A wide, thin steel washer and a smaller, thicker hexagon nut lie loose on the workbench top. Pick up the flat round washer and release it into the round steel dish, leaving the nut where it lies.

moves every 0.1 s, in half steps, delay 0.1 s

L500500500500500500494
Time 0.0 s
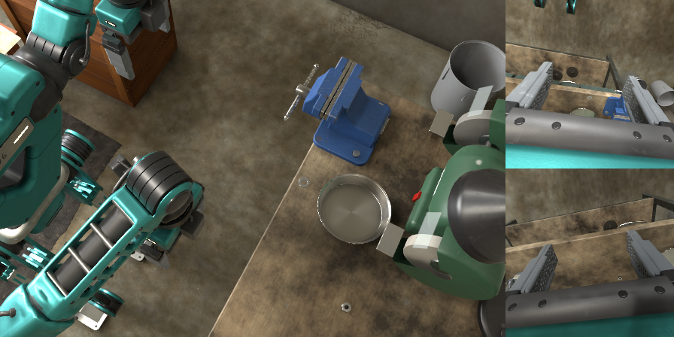C567 R477699304500600500548500588094e425673261 L462674372500600500547500588094e444648438

L513504495500500498500
L533510490497498495488
L556520483496496491500
L575530476495496487492
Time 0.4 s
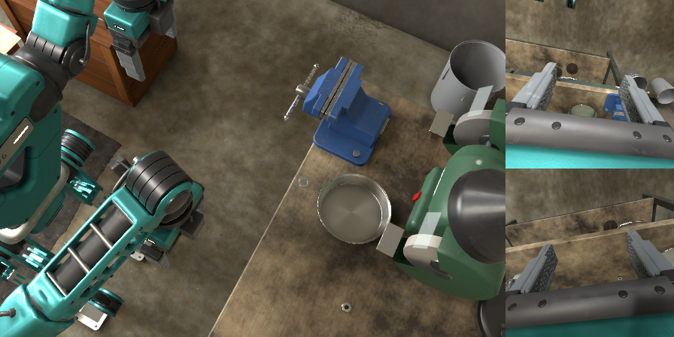C567 R477699304500600500548500588094e425673261 L469676370504600498546500589082e447648437

L587536469494496485500
L591542468492496483494
L592548470492496481500
L590552473492494481494
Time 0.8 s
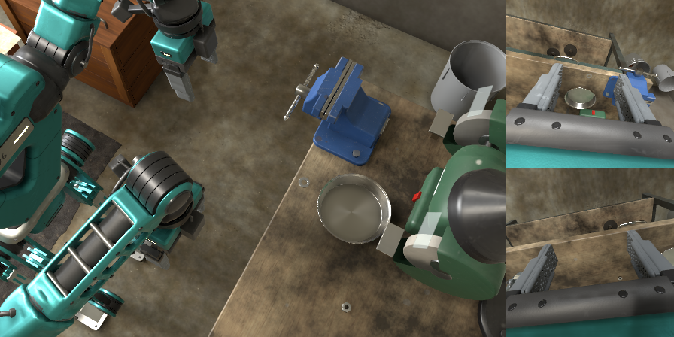C567 R477699304500600500548500588094e425673261 L489685364516599494543499590070e453649433

L586556472492494483500
L584560472492496483494
L580566473492496481500
L576570474492494481494
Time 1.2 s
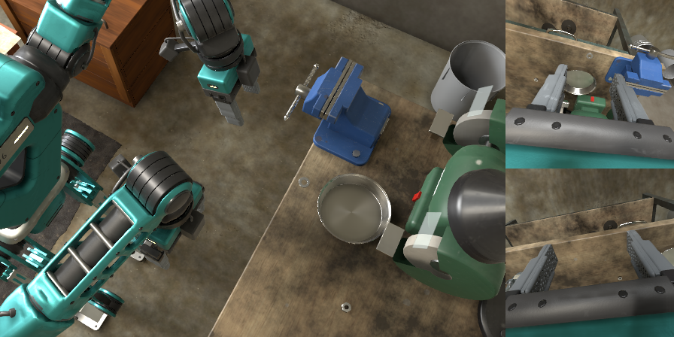C567 R477699304500600500548500588094e425673261 L507699358528595489540499592058e460652430

L573574477492494481500
L569576478492496481494
L563580479492496481500
L559584480492494481494
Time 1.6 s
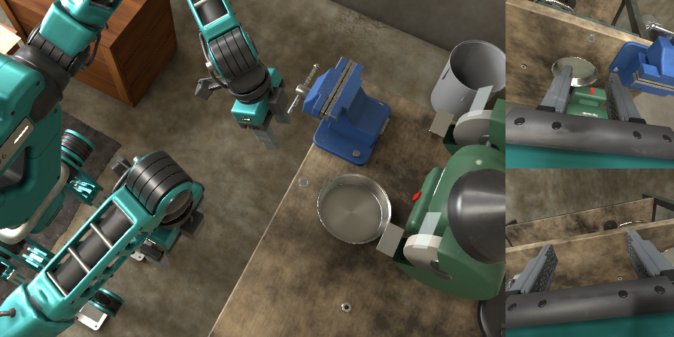C567 R477699304500600500548500588094e425673261 L522715353541590485536499593046e466655426

L555586481492494483500
L550588484492496483500e538530477
L540586487492496485500e540544487
L531580491495498489500e536542486
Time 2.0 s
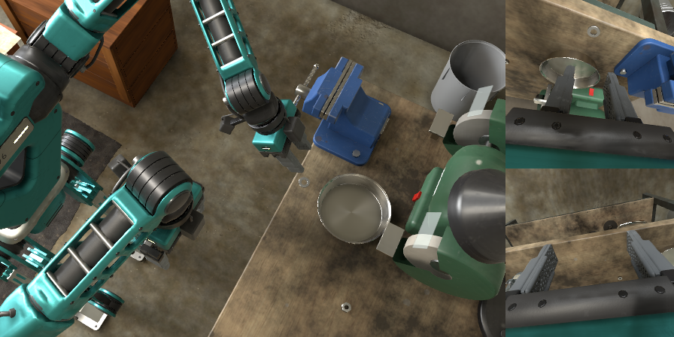C567 R477699304500600500548500588094e425673261 L533734350552584483532500595040e474662421

L523566493496498493500e527532483
L517552494
L511538495
L506528499
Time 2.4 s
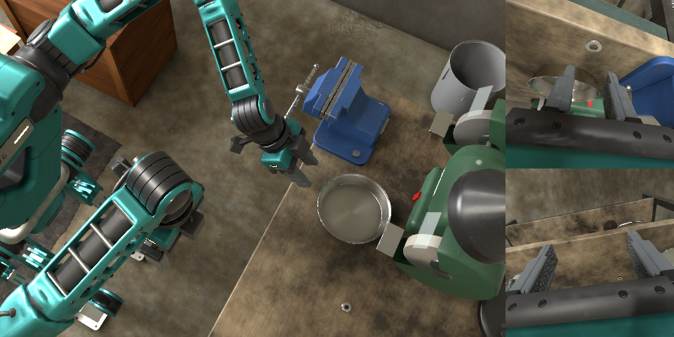C567 R477699304500600500548500588094e425673261 L537747348554582482531500595040e479667417

L502516500
hold
hold
L500502498
L501514498
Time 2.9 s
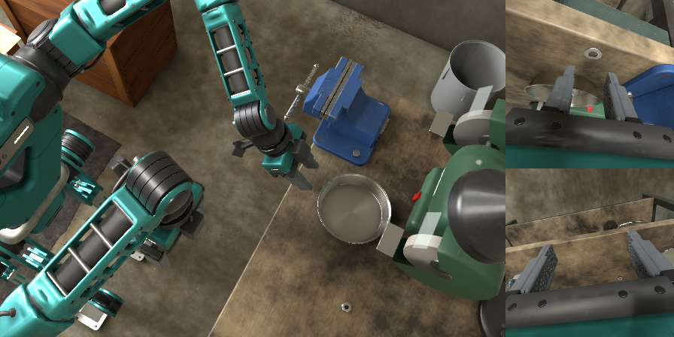C567 R477699304500600500548500588094e425673261 L538749348554582482531500595040e480668417

L502524500
L502528500
L502522500
L500516500
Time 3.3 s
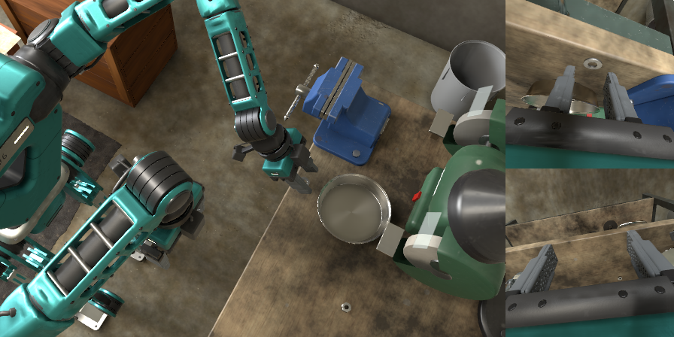C567 R477699304500600500548500588094e425673261 L538754348554582482531500595040e482670415

L500510500
hold
hold
L500502500500500500460
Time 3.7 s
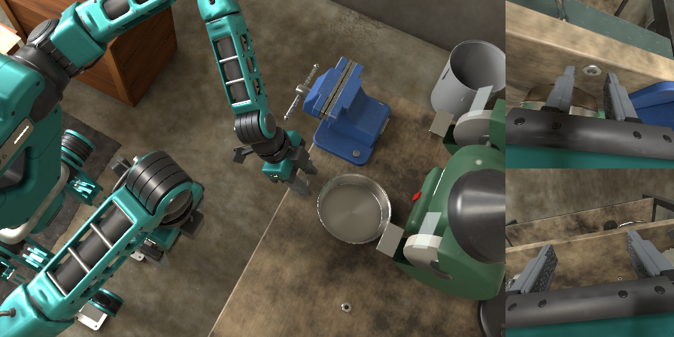C567 R477699304500600500548500588094e425673261 L538755348554582482531500595040e482671415

hold
hold
hold
hold
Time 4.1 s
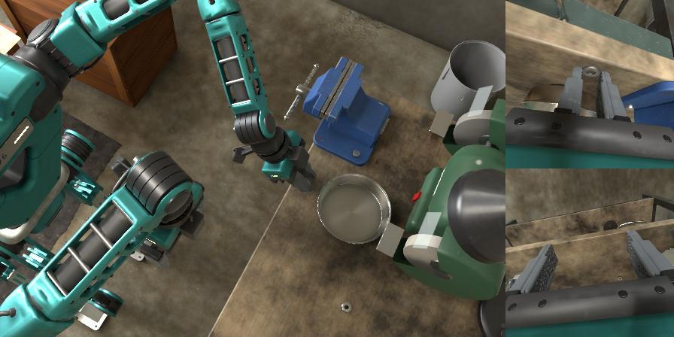C567 R477699304500600500548500588094e425673261 L538755348555582482531500595022e482671415

hold
L500496500
L500488500
L502472500
L500454500
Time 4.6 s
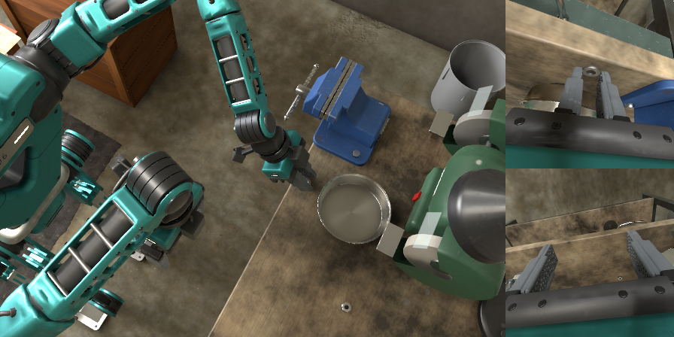C567 R477699304500600500548500588094e425673261 L538753348554582482531500595022e481669415

L500446500
L500448500
L500456500
L500468500
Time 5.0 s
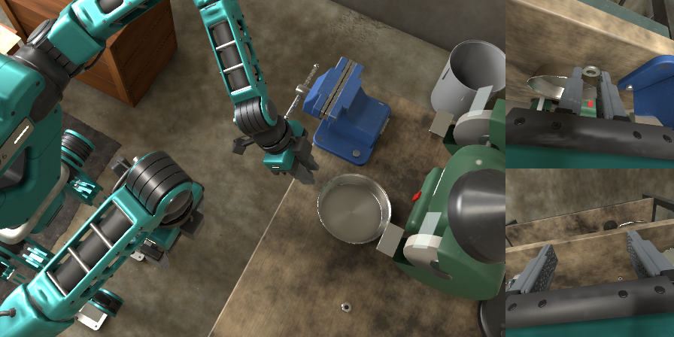C567 R477699304500600500548500588094e425673261 L538741348554582482531500595022e478665417

L502480500
hold
hold
hold
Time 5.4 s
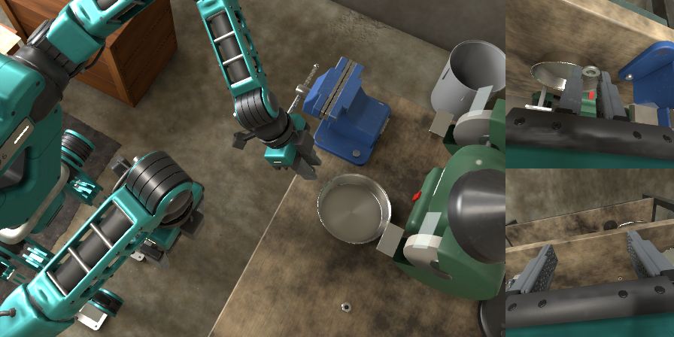C567 R477699304500600500548500588094e425673261 L538739348554582482531500595022e477664418

L515500486500502500500e510508489
L532498472500506500500
L552502457500508500500
L560508449500508500500
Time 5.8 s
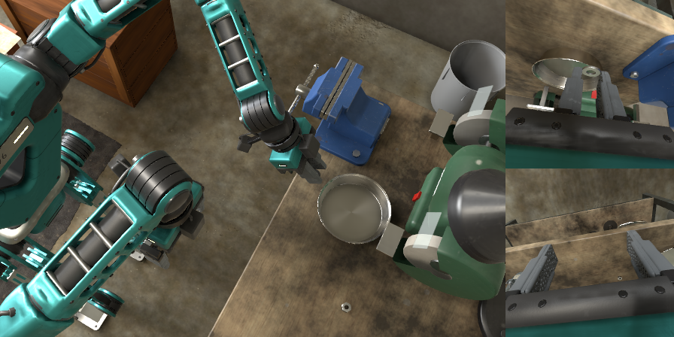C567 R477699304500600500548500588094e425673261 L543739344554582481534500594022e480666412

L556522450500508500500
L546532459500506498500
L531538474500504498500
L519536483500504498500
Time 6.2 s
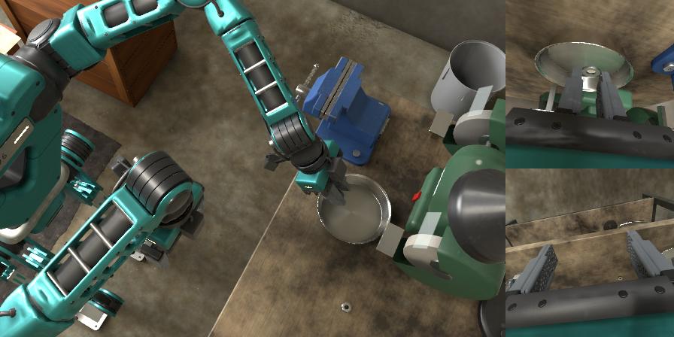C567 R477699304500600500548500588094e425673261 L554744334553582478538500592022e486672401

L510532491
L505526497e509520496
L502518500
L500512500
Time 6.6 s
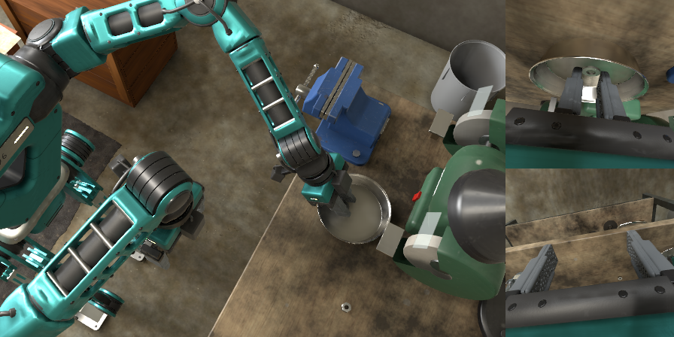C567 R477699304500600500548500588094e425673261 L556751333553582478540500592022e488676399

L500506498
hold
hold
hold
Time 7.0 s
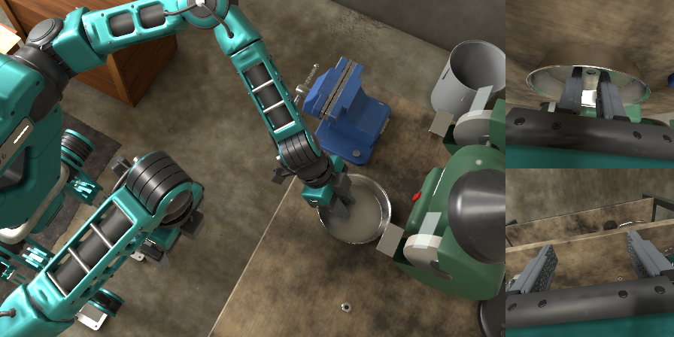C567 R477699304500600500548500588094e425673261 L556752332553582477540500592022e488676399

L500500500500500500518
hold
hold
hold
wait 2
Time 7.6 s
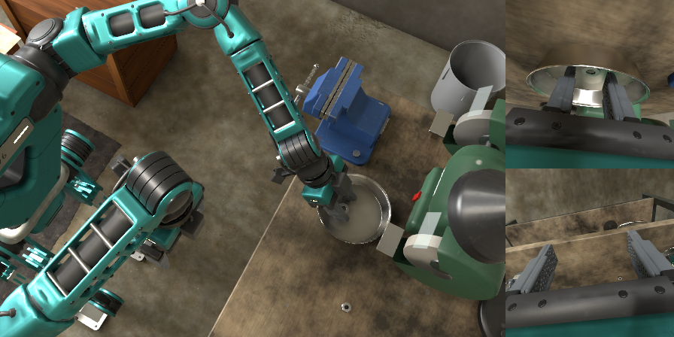C567 R477699304500600500548500588094e425673261 L556752332553582477540500592040e488676399

L500494500
L500482500
L498462500
L496444501
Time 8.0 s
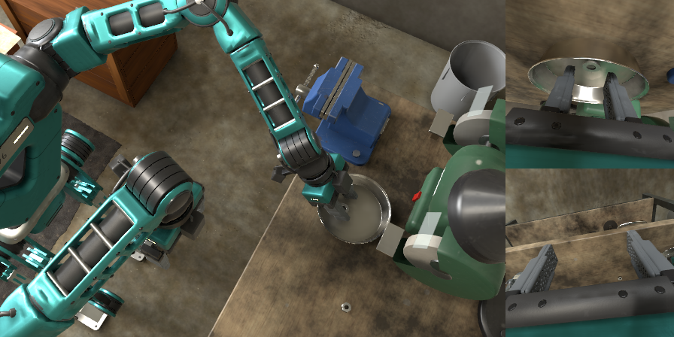C567 R477699304500600500548500588094e425673261 L556747333553582477540500592040e487674400

L493430504500500500540
L487422507500500500540
L478420511500500500540e480470529
L468422514500500502540e477470534
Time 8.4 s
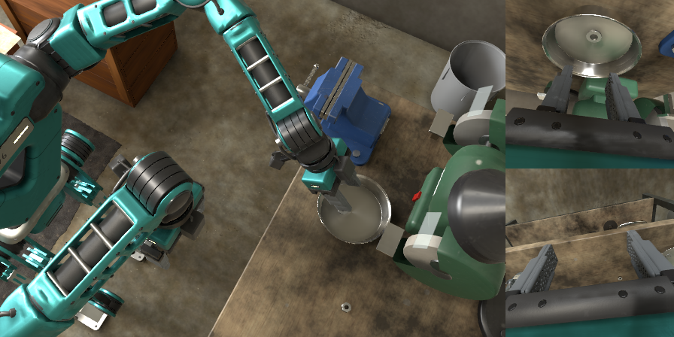C567 R477699304500600500548500588094e425673261 L553731334553582477540500592054e483667405

L462432515500500502540e477472534
L461446517
L465462516
L472474513
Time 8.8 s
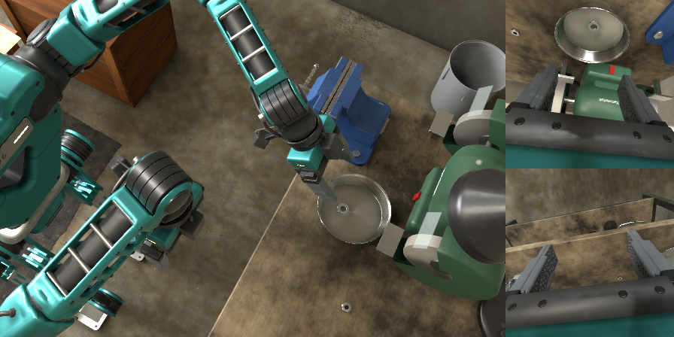C567 R477699304500600500548500588094e425673261 L545718338553582477540500592088e478662412

L483486508
L493496504
L498500500500500500500
hold
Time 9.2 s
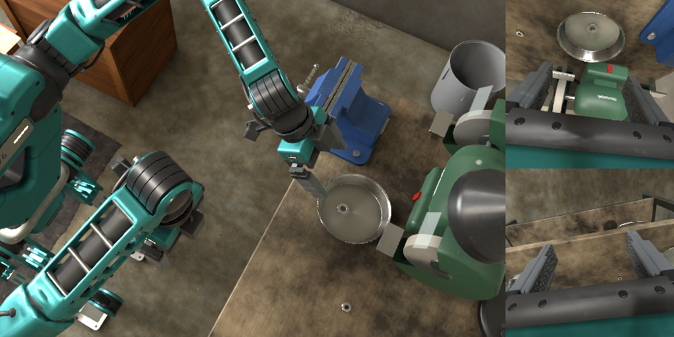C567 R477699304500600500548500588094e425673261 L543717339553582477540500592094e477661414

hold
hold
hold
hold
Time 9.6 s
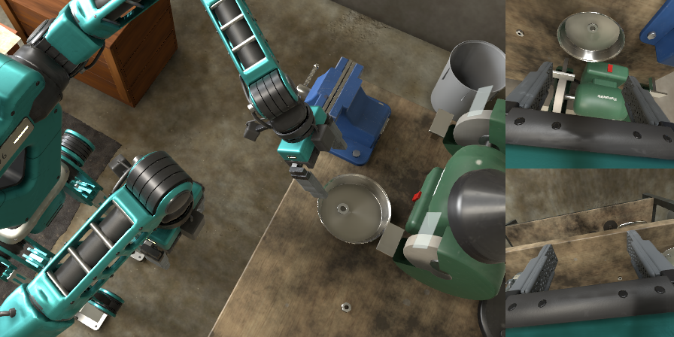C567 R477699304500600500548500588094e425673261 L543717339553582477540500592094e477661414

hold
hold
hold
hold
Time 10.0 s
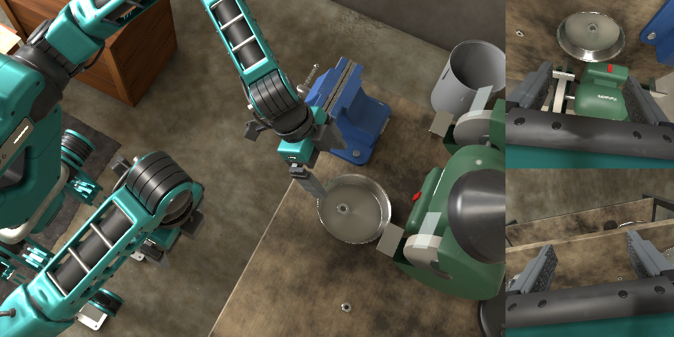C567 R477699304500600500548500588094e425673261 L543717339553582477540500592094e477661414

done
